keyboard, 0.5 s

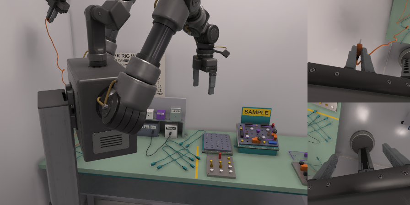R 197 325 1106, 0 100 0, 35 0 -94, 110. L -517 82 1494, -56 79 26, 74 61 -27, 12. Base. Camera 883, 0 33 94, 100 0 0

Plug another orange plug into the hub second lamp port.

L> x12
